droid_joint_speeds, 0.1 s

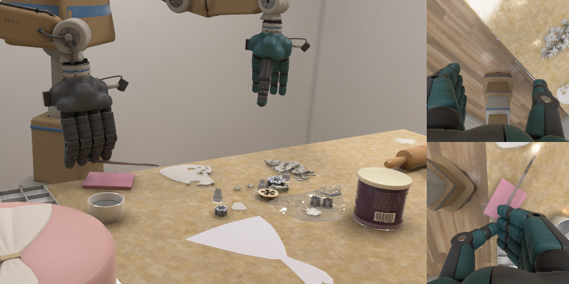R joints -19 70 115 65 -76 64, 313 -501 73, 8 3 -100, 69 -72 4, 0, tips 0 -11 175, 43 9 182, 14 9 182, -14 9 182, -43 9 182. L joints 71 -7 31 8 -96 114, 662 -9 156, 0 0 -100, 0 -100 0, 156, tips 0 97 180, 43 -93 183, 14 -93 183, -14 -93 183, -43 -93 183. Torso joints 692. Camera 815 -1515 456, -19 94 -30, 97 22 6

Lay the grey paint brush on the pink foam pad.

[-0.10, -0.13, -0.02, -0.17, 0.03, -0.13, 1.00, 0.000, 0.000, 0.000, 0.000, 0.000, 0.000, 0.000, 0.000, 0.000, 0.000, 0.000, 0.000, 0.000, 0.000, 0.000, 0.00, 0.00, 0.00, 0.00, 0.00, 0.00, 0.00, 0.000, 0.000, 0.000, 0.000, 0.000, 0.000, 0.000, 0.000, 0.000, 0.000, 0.000, 0.000, 0.000, 0.000, 0.000, 0.000]
